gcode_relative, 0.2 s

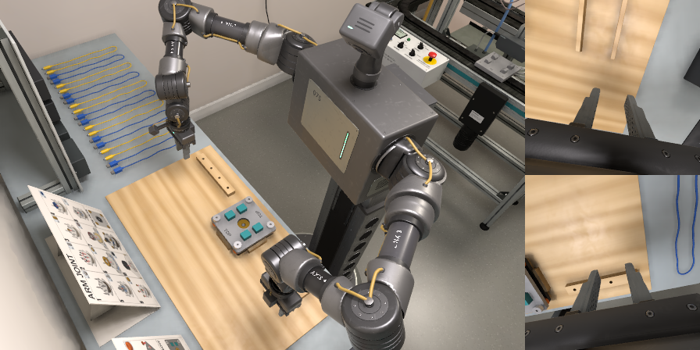R 421 -352 156, 0 0 -100, 12 -99 0, 38. L 410 263 155, 0 0 -100, -12 99 0, 38. Base. Camera 715 571 1250, -35 -51 -79, -87 49 7

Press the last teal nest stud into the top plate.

M2
